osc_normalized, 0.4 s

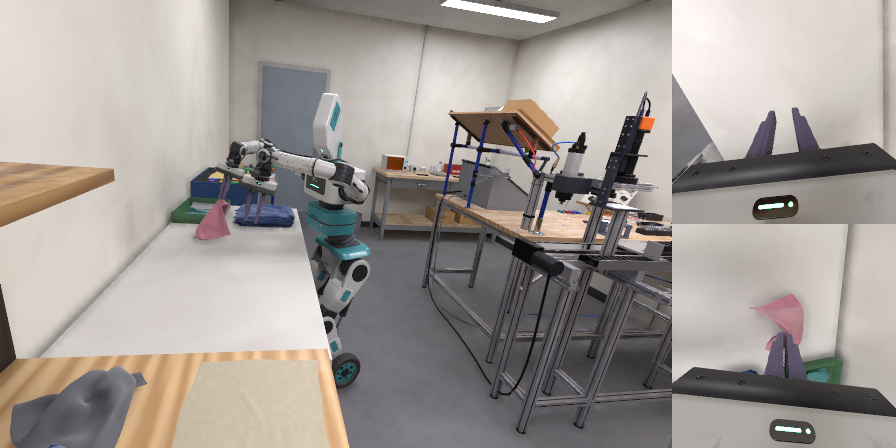R 545 -246 1036, 28 -8 -96, 81 -52 28, 4. L 536 208 1052, 19 -7 -98, 85 -49 20, 30. Base. Camera 945 1485 1455, -51 -81 -29, -85 51 9

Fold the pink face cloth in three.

[-0.185, 0.109, 0.334, -0.043, -0.129, 0.137, 1.00, 0.000, 0.000, 0.000, 0.000, 0.000, 0.000, 0.53, 0.000, 0.000, 0.000]
